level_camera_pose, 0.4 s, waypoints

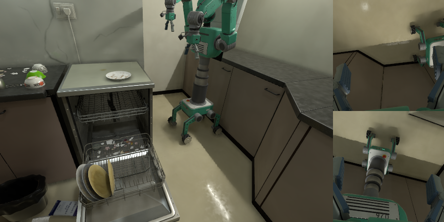R 30 139 1560, 0 100 0, -41 0 91, 116. L 169 242 1081, 0 100 0, -41 0 91, 116. Base. Camera 1103, 2 52 85, 100 -5 0
R507535640500600500459500591116 L542560520500600500459500591116 B500500500

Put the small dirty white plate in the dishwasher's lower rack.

R508535640500600500459500591116 L542561520500600500459500591116 B500547456
